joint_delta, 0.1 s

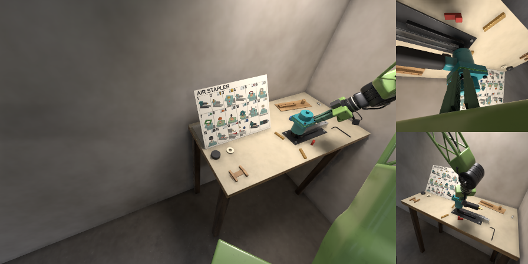R joints 14 38 103 44 56 -132, 828 -49 136, 2 59 -81, -100 4 0, 9. Torso joints 589. Base. Head 23 45. Camera 15 227 692, 65 28 -71, 40 -92 0

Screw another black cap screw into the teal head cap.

R500500500500500500492 B500500500
